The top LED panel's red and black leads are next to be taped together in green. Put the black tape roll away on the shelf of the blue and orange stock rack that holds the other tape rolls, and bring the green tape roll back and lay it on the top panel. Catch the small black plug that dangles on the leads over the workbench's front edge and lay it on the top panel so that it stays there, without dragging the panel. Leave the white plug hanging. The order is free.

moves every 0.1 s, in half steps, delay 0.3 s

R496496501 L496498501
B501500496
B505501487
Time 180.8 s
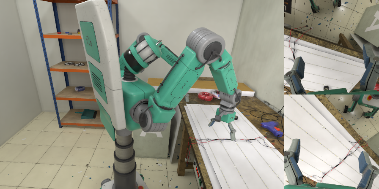C525 R606638432500600500452500588116e554524400 L575636534500600500452500588116e504538552

B511503473
L500498502 B516504459
B521504448
B525504438
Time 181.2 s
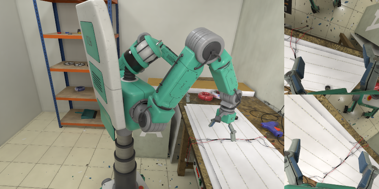C525 R606637429500600500454500589116e553524399 L577636532500600500454500589116e505538552

B528505430
B529505425
B530505423
B531505423
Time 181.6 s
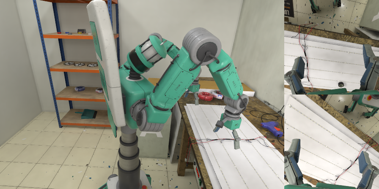C525 R605638415500600500469500595116e549524394 L593636521500600500469500595116e523538552

B530505426
B527505432
B523504440
B519504450
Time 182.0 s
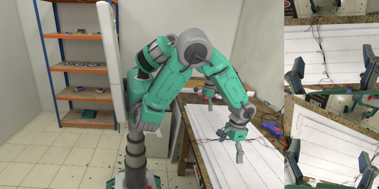C525 R600638395500600500491500600116e540524387 L612636501500600500491500600116e551538546

B515503462
B509502476
R499496504 B504501489
hold
